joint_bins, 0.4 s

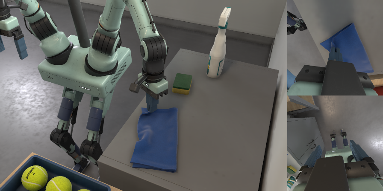R joints -46 19 0 81 -20 89 46, 296 23 1095, 0 0 -100, 0 -100 0, 94. L joints 9 0 -37 99 -8 61 110, 202 508 947, 0 0 -100, 43 90 0, 3. Torso joints 280. Camera 872 791 1581, -71 -33 -63, -43 91 0

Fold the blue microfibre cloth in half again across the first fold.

128 128 128 128 128 128 128 255 125 114 135 158 113 112 146 16 128
